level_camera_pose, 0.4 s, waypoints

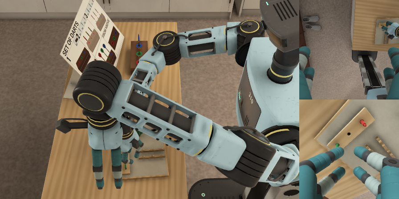R -81 1108 648, 7 100 -5, 63 -1 78, 14, tips 18 -15 131, 19 15 131, -19 15 131, -19 -14 131. L -90 669 393, 0 100 0, -3 0 100, 112, tips 19 66 131, 19 -66 131, -19 -66 131, -19 66 131. Base. Camera 1194, -1 78 63, 100 1 0
R480777412507600495563499578014t500500500i500500500m500500500r500500500 L477667348500600500497500600112t500500500i500500500m500500500r500500500 B500500500

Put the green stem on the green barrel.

R480778405508600496548500588014
